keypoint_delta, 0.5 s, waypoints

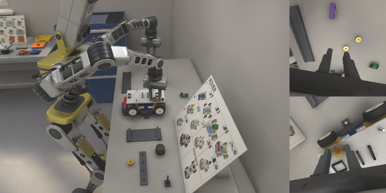R 35 649 866, 0 100 0, -97 0 26, 33. L 24 572 1196, 0 100 0, 96 0 -29, 26. Base. Camera 753, -2 59 81, 100 3 0

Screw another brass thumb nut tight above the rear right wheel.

R495468490501499504499499497 L500500500 B500500500
